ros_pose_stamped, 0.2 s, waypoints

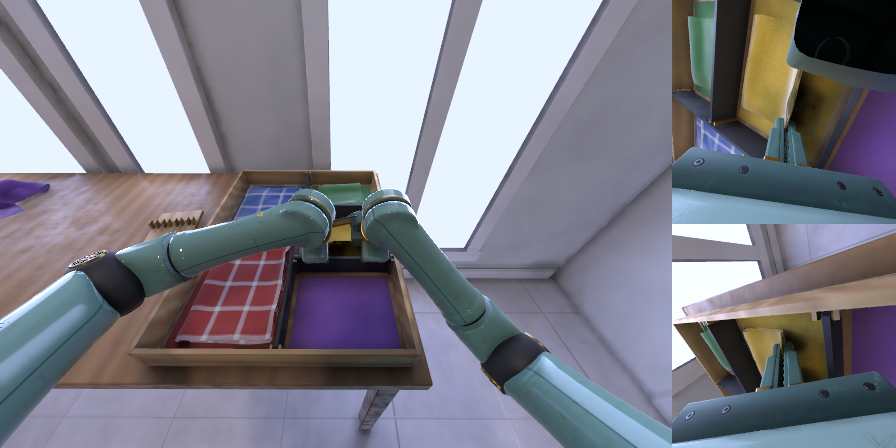R 601 -73 43, 54 4 -84, -84 2 -54, 3. L 597 37 44, 54 -4 -84, -84 -3 -54, 3. Base. Head 0 42. Camera 219 0 449, 74 0 -67, 0 -100 0
right_pose: {position: {x: 0.6007, y: -0.0728, z: 0.0431}, orientation: {x: -0.675, y: 0.681, z: -0.182, w: 0.216}}
right_gripper: {position: 0.0032}
left_pose: {position: {x: 0.5971, y: 0.0370, z: 0.0436}, orientation: {x: -0.686, y: 0.672, z: -0.214, w: 0.180}}
left_gripper: {position: 0.0032}
base: {forward: 0.0000, left: 0.0000, turn_left: 0.000}
head: {pan: 0.000, tilt: 0.732}

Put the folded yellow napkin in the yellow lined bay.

right_pose: {position: {x: 0.5953, y: -0.0729, z: 0.0354}, orientation: {x: -0.679, y: 0.686, z: -0.167, w: 0.202}}
right_gripper: {position: 0.0003}
left_pose: {position: {x: 0.5914, y: 0.0370, z: 0.0362}, orientation: {x: -0.690, y: 0.675, z: -0.201, w: 0.166}}
left_gripper: {position: 0.0000}
head: {pan: 0.002, tilt: 0.733}
